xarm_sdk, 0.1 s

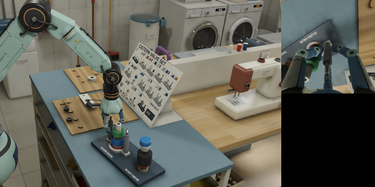R 465 -113 88, 0 0 -100, 68 73 0, 25, tips 0 -22 147, 18 9 147, -17 9 147. Base. Camera 73 -1218 902, 37 79 -48, 92 -39 6
arm.set_servo_cartesian([464.7, -113.1, 88.4, -179.9, 0.1, 137.0])
arm.set_gripper_position(148)
arm.move_thumb(0.0, -21.5, 146.7)
arm.move_index(17.7, 9.1, 146.6)
arm.move_middle(-17.4, 9.3, 146.8)
base.move(0.0, 0.0, 0.0)

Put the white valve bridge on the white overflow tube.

arm.set_servo_cartesian([464.5, -113.3, 88.4, -179.9, 0.1, 137.0])
arm.set_gripper_position(180)
arm.move_thumb(0.0, -23.2, 146.7)
arm.move_index(20.2, 10.9, 146.6)
arm.move_middle(-20.8, 11.7, 146.8)
base.move(0.0, 0.1, 0.0)
